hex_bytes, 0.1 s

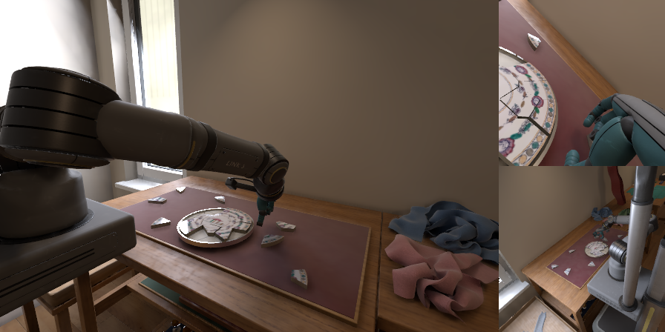R 41 272 567, -10 99 10, 32 -6 94, 23, tips 14 15 90, 13 64 91, 5 37 62. Base. Camera 1096, 0 22 98, 100 -1 0

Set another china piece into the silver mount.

7628697F682E806808B65800800800800800800800800800800800800
